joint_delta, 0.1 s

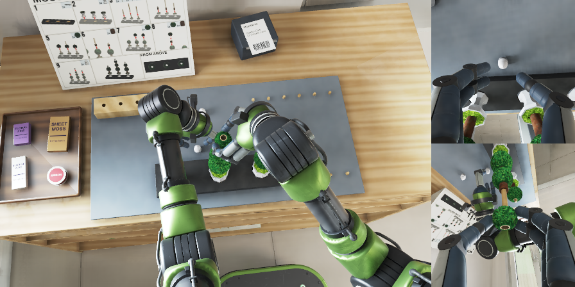R joints -42 17 115 -23 -88 -115, 502 148 326, 17 47 -87, -94 34 0, 29, tips 0 -22 146, 12 25 146, -12 23 147. L joints 7 23 69 39 -102 79, 589 212 84, 0 0 -100, -16 -99 0, 38, tips 0 28 145, 12 -27 147, -12 -27 146. Torso joints 706. Camera 230 193 1082, 33 -3 -94, -11 -99 -1

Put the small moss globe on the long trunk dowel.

R493502490496506508485t500506499i500496499m500495499 L501499476498519478501t500500500i500500500m500500500
